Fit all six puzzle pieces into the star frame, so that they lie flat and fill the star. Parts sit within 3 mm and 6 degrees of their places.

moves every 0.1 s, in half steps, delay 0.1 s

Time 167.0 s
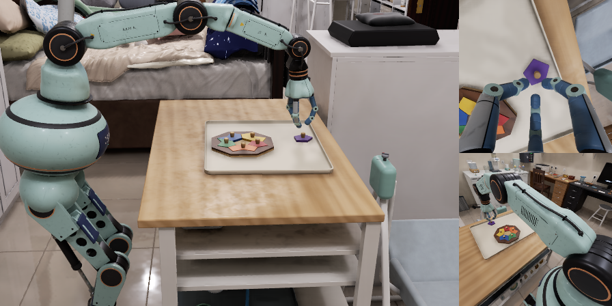C524 R562659670511599501557495418025t500479647i518510647m482510647e472573662

R513510503501498498500
R509514502
R504518501
R502516501
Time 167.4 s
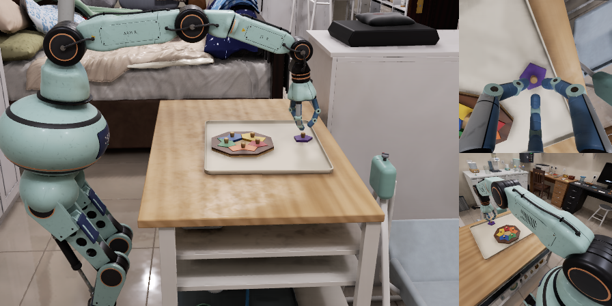C524 R564661670511599501558495419025t500479647i518510647m482510647e473578662

R502512501
R500508500
hold
hold
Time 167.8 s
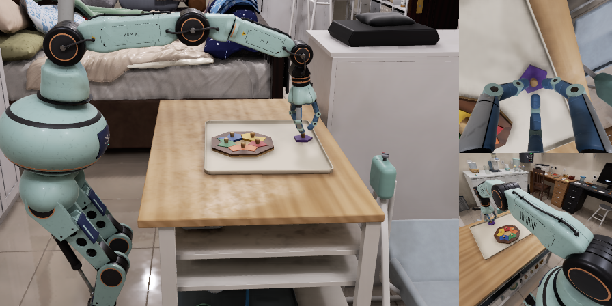C524 R564663671512599501558494419025t500479647i518510647m482510647e473580662

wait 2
R500502500
R500506500
R500510500
R498510500
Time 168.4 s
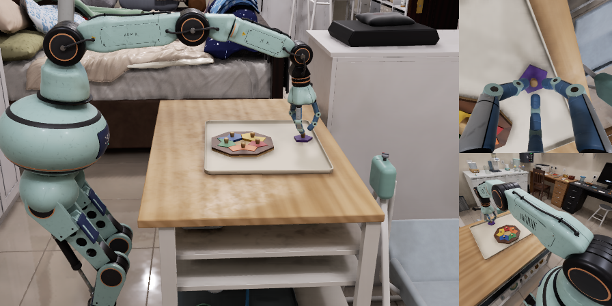C524 R564664671512599501558494419025t500479647i518510647m482510647e473580662

R498510500
R500510502
R500512500
R500512500
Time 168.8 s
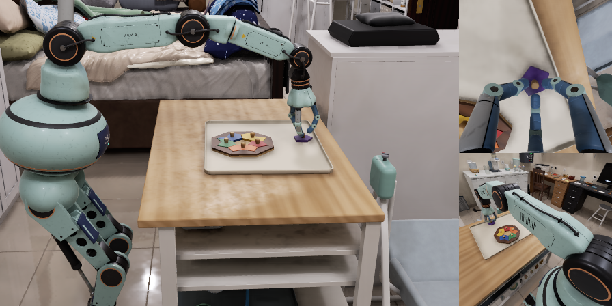C524 R564666671512599501558494419025t500479647i518510647m482510647e473581662

R500510500
R500508500
hold
R500502500
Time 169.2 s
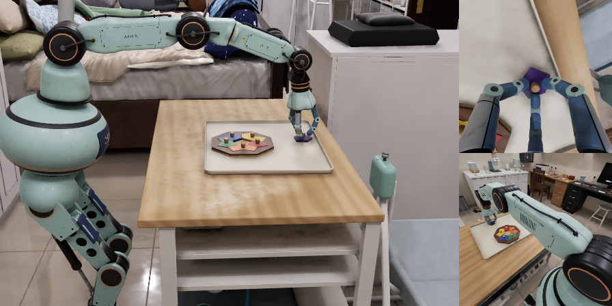C524 R564668671512599501558494419025t500479647i518510647m482510647e473583662

hold
hold
Rt500505500i496497500m504498500
hold
Rt500506500i495497500m505497500
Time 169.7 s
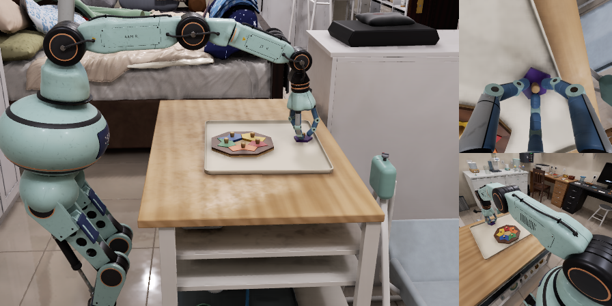C524 R564668671512599501558494419019t500483647i515509647m484509647e474583662

Rt500501499i498499499m501499499
Rt500505498i494497497m506497497
Rt500501500i499500500m501500500
Rt500505498i494496497m506496497
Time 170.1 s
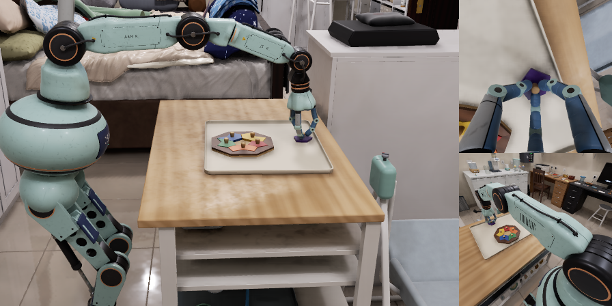C524 R564668671512599501558494419012t500486646i512507646m488507646e474583662

Rt500509496i488493494m511493494
Rt500512494i484491491m515491491
hold
hold
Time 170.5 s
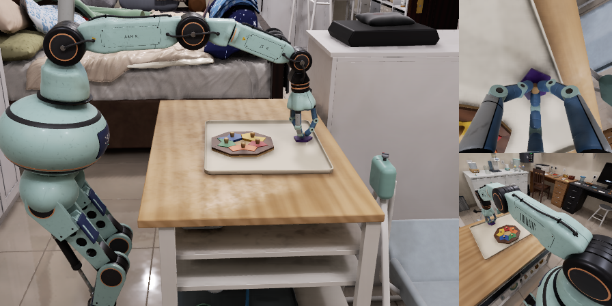C524 R564668671512599501558494419009t500487646i510506645m489506645e474583662

Ri487492492
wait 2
R500494500
R500488500
R500484500
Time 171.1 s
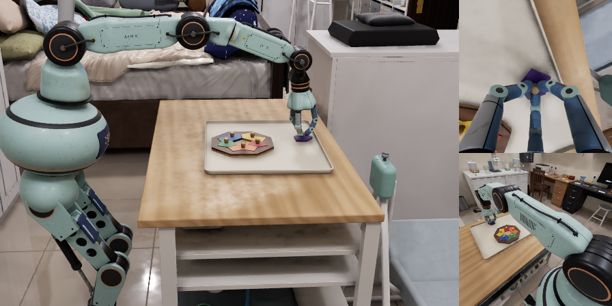C524 R564667671512599501558494419009t500487646i510506645m489506645e473582662

R498482500
R500476502
R500472502
R496474499
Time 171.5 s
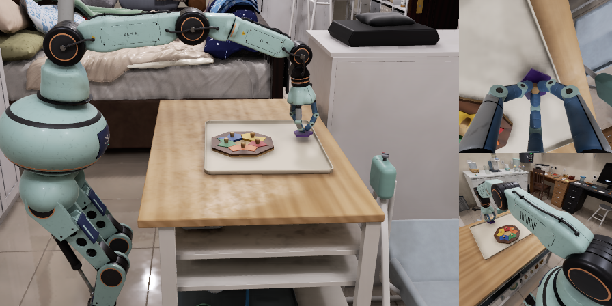C524 R564662671512599501558494419009t500487646i510506645m489506645e473578662

R491476498
R491480496500498500500
R489484497
R484488496500498502500
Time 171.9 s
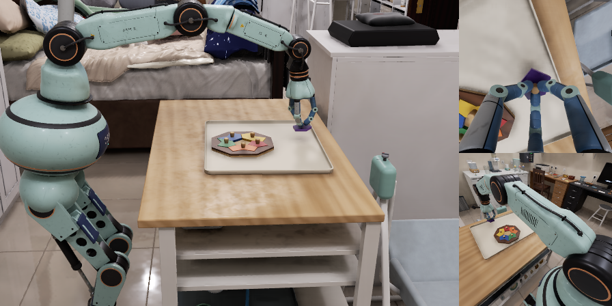C524 R562658670512599502559494419009t500487646i510506645m489506645e472571662

R484488496
R482490494500498500500
R482490494
R482490494500498500500
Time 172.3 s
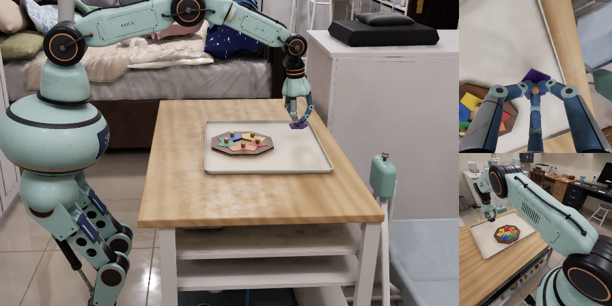C524 R558656669512599502560494420009t500487646i510506645m489506645e470563661

R480492495500498502500
R478494493500496502500
R478494493
R476494494500498500500
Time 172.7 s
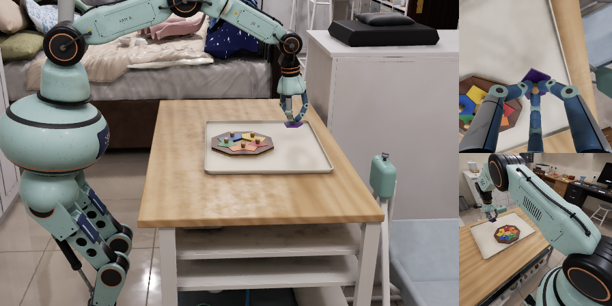C524 R554654668511599502561495421009t500487646i510506645m489506645e468557660

R476494494500496500500
R473496492
R473496490500496502500
R473494492500496502500
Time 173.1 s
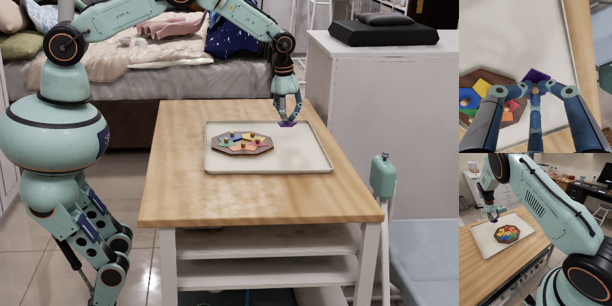C524 R548653666511599503564495423009t500487646i510506645m489506645e465550659

R471496493500496502500
R469496491500496500500
R469498491500496500500
R467496492500496502500
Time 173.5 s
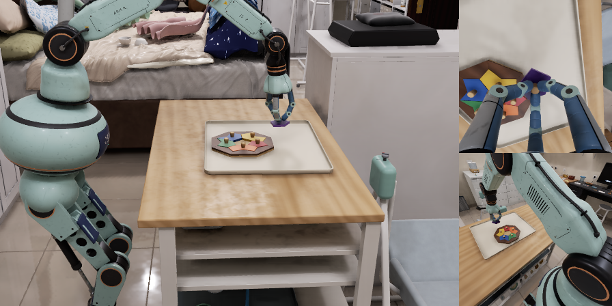C524 R542653665511599503566495425009t500487646i510506645m489506645e462544658

R467498492500494502500
R466500490500494502500
R466500490500494500500
R463500491500496502500
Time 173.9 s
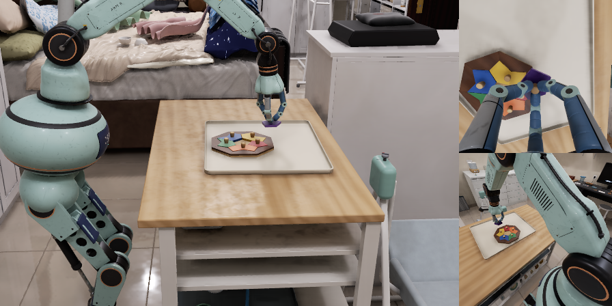C524 R534652663510599504569496428009t500487646i510506645m489506645e458538657

R463500491500496502500
R463502491500494500500
R461502491500494500500
R460504489500494502500
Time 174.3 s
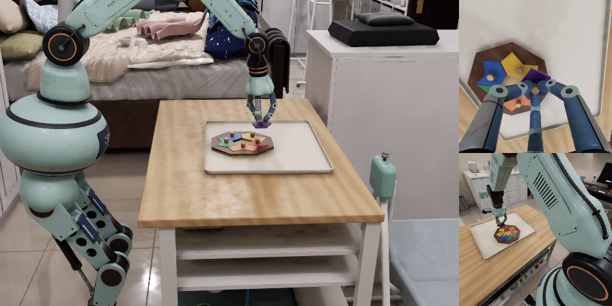C524 R526653661510599505572496430009t500487646i510506645m489506645e454533656

R458506488500496502500t500512494i487491491
R458508490500496502500
R460512489500496500500
R465516490500496500500
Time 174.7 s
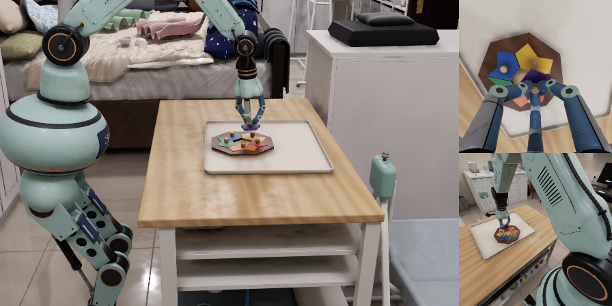C524 R517655659509599505574497433009t500487646i510506645m489506645e451529655

R469520491
R480524495500498502500
R491526498
R498524499
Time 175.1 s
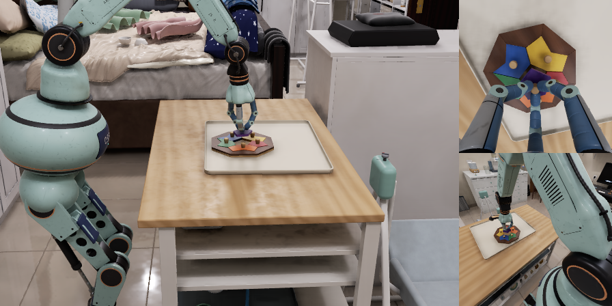C524 R513660657508599506575497434009t500487646i510506645m489506645e452530654

R500520500
R500516500
R500512500
R500506500
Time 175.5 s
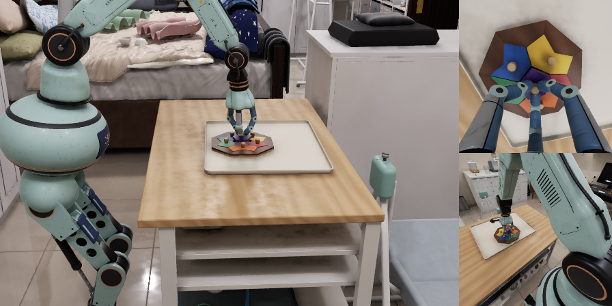C524 R512663657508600506575498434009t500487646i510506645m489506645e454532654

hold
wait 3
R502502500
R502504500499498502500
R500506500
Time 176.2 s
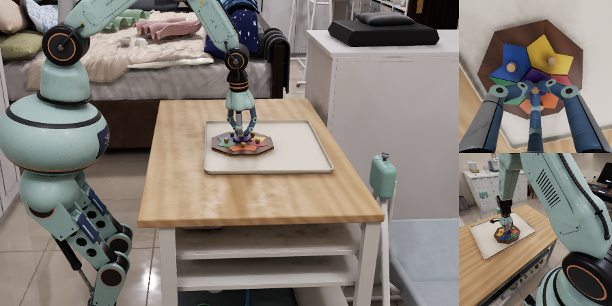C524 R513664657508600506575498434009t500487646i510506645m489506645e454533654

R500506502
R500506502
R500506500
R500506500
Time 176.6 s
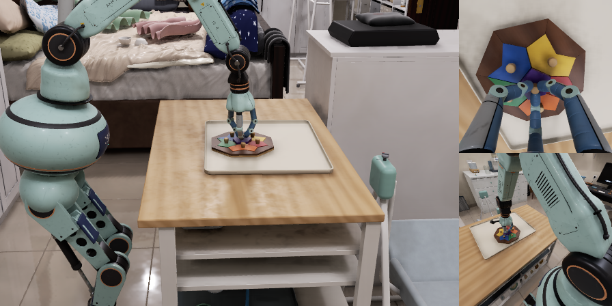C524 R513665657507600505576498435009t500487646i510506645m489506645e455534654

R500506500
hold
R500502500
R500502500
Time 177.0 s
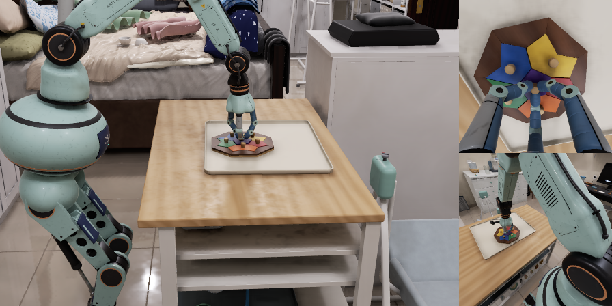C524 R513666657507600505576498435009t500487646i510506645m489506645e456534654

hold
R500502500
hold
hold
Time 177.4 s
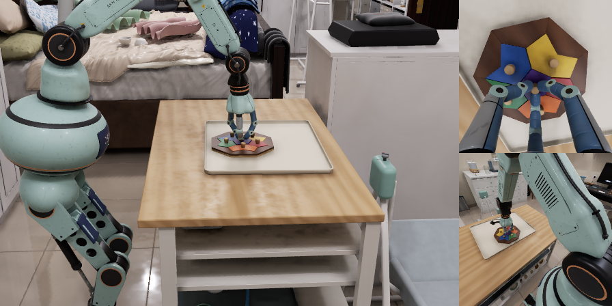C524 R513667657507600505576498435009t500487646i510506645m489506645e456535654

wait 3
Ri488491492m513492492
hold
hold
R500502500t500506497i494496496m507496496
Rt500501500i499500500m501500500
Rt500498500i502501500m498501500
Rt500496500i503502500m496502500
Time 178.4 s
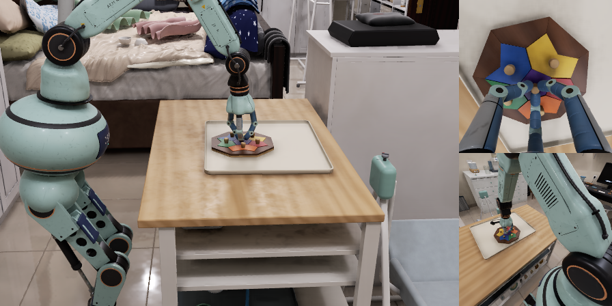C524 R513667657507600505576498435011t500486646i511506646m488507646e456535654

Rt500494500i506503500m495503500
Rt500494500i506503500m494503500
Ri505503501m496502501
hold
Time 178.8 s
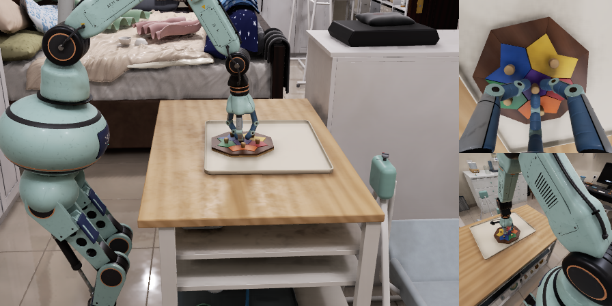C524 R513667657507600505576498435023t500480646i517509646m483510645e456535654

hold
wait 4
R500498500
R500496500
R500496500
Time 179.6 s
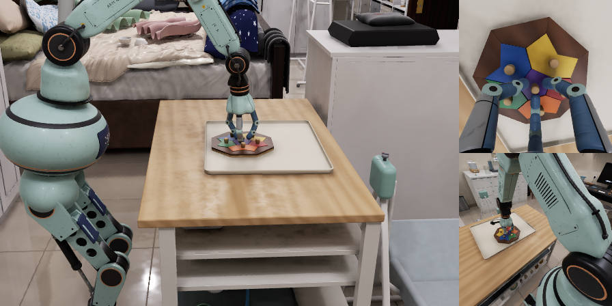C524 R513666657507600505576498435026t500479646i518511646m482510646e456534654

R500496500
R500494500
R500492500
R500490500
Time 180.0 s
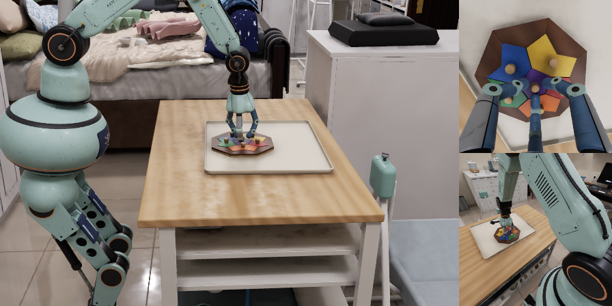C524 R513665657507600505576498435026t500479646i518511646m482510646e455534654

R502490500
R502488500
R500486500
R498486499
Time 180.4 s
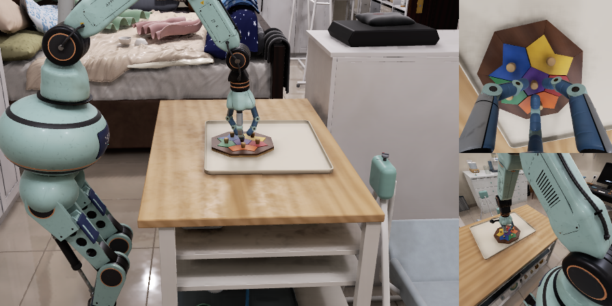C524 R513662657507600505576498435026t500479646i518511646m482510646e454532654

R500486498
R500488500
hold
R500498500
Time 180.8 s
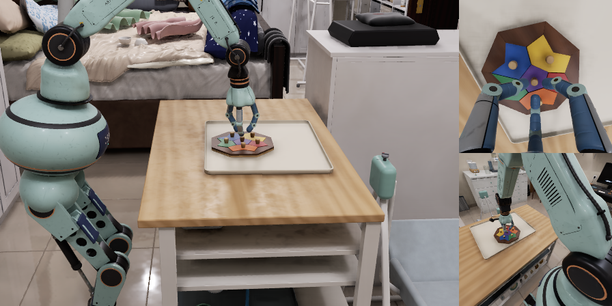C524 R513660657507600505576498435026t500479646i518511646m482510646e453531654

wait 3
R500496500t500487500i511506500m489507500
R500492500t500475500i521512500m479513500
R500486500t500467500i530517500m470518500
R500480500t500463500i534520500m466520500
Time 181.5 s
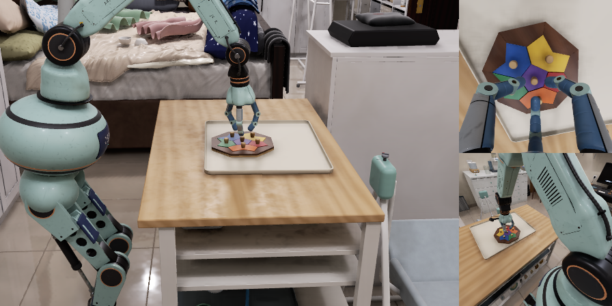C524 R513659657507600505576498435057t500462647i531518647m469518647e452530654

R500474500t500462500i535520500m465520500
R498470499
R497466497t500487500i514508499
R499460494t500496500m496502499
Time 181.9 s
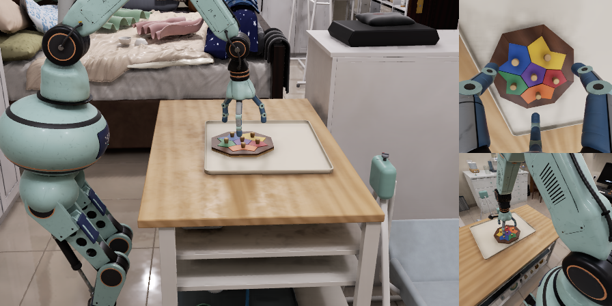C524 R512653657507600505576498435142t500420647i569540647m431540647e448526654

R496458493t500498500
R495456489
R494456485500502502500
R494456483500504502500t500501500
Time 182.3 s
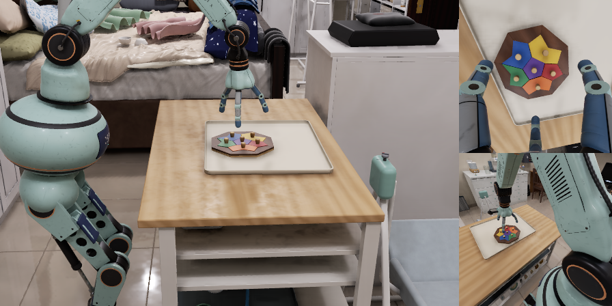C524 R512644655507600505576498435142t500417647i571541647m429541647e443521653

R495460479500504500500t500501500
R492462475499504502500
R491464471499506502500
R488466470499506502500
